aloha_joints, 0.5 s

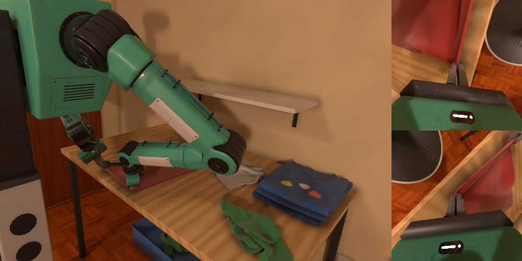R joints 39 35 -110 121 4 -57 -42, 265 -30 28, 24 41 -88, 39 79 47, 3. L joints 34 51 -112 128 -11 -75 14, 260 197 31, 45 -4 -89, -89 4 -45, 4. Torso joints 779. Base. Camera -243 -848 584, 69 65 -32, 69 -72 4
[0.589, 0.882, -1.952, 2.229, -0.185, -1.318, 0.244, 0.04, 0.685, 0.616, -1.928, 2.107, 0.072, -1.002, -0.735, 0.02, 0.779, 0.000, 0.000, 0.000]

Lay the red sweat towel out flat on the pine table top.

[0.591, 0.908, -1.958, 2.228, -0.193, -1.313, 0.237, 0.01, 0.656, 0.619, -1.916, 2.114, 0.033, -1.057, -0.696, 0.01, 0.779, 0.000, 0.000, 0.000]
